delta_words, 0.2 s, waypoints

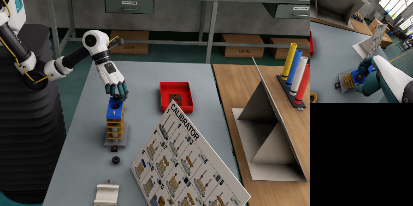R -126 719 1040, 0 100 0, 65 0 -76, 43, tips 14 18 124, 27 75 125, 6 76 125, -10 41 59, -22 41 53. Base. Camera 1683, 2 58 81, 100 -3 0

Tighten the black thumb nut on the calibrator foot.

R near 1 ccw 19 open 1t501500500i498501500m501500500r500500502l501498503 B500500500
